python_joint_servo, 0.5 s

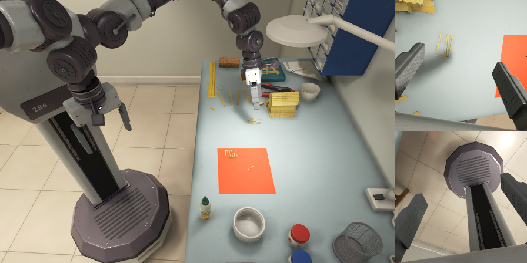R joints 125 0 -92 126 -66 26 -139, 305 44 267, 0 0 -100, 0 -100 0, 104. L joints 9 106 -37 100 -41 8 -45, 382 594 120, 32 -1 -95, 54 -82 19, 95. Torso joints 680. Camera 798 -53 739, -53 43 -73, 66 75 -4
right.servo_j([2.174, -0.003, -1.611, 2.205, -1.153, 0.450, -2.421])
right.gripper.move(0.104)
left.servo_j([0.157, 1.841, -0.645, 1.753, -0.720, 0.135, -0.789])
left.gripper.move(0.095)
torso.move(0.680)

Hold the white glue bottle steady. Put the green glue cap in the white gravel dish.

right.servo_j([2.175, -0.003, -1.610, 2.204, -1.153, 0.451, -2.421])
left.servo_j([0.579, 1.614, -0.731, 1.932, -0.943, 0.131, -1.055])
